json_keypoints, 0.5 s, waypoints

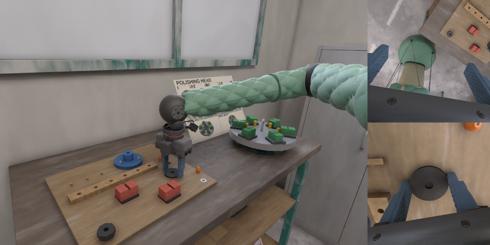R 561 -445 25, 0 0 -100, -99 15 0, 52. L 638 -24 531, 0 0 -100, 0 -100 0, 110. Camera 272 71 401, 42 -84 -33, -89 -46 4
{"right": {"points": [561.3, -445.5, 145.2, 596.9, -450.8, 25.1, 525.4, -439.9, 25.2]}, "left": {"points": [638.5, -24.5, 651.0, 638.3, -89.2, 530.8, 638.3, 40.8, 531.1]}}

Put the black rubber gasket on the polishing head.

{"right": {"points": [525.0, -513.6, 204.7, 555.0, -518.0, 84.6, 494.9, -508.7, 84.7]}, "left": {"points": [637.1, -24.3, 651.8, 636.9, -89.0, 531.7, 636.9, 41.0, 532.0]}}
